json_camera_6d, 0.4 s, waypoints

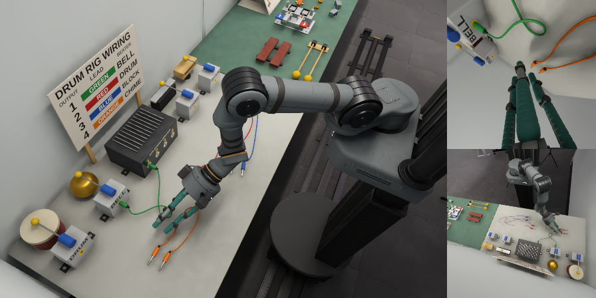R -181 219 935, -70 70 17, 41 20 89, 34. Base. Camera 980, 7 -57 -82
{"arm": {"position": [-0.181, 0.219, 0.935], "rotation": [-0.586, -0.690, 0.426, 0.411, 0.200, 0.890], "gripper": 0.034}, "base": [0.000, 0.000, 0.000]}

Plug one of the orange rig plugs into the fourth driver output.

{"arm": {"position": [-0.140, 0.254, 0.941], "rotation": [-0.904, -0.383, 0.190, 0.191, 0.035, 0.981], "gripper": 0.034}, "base": [0.000, 0.000, 0.000]}
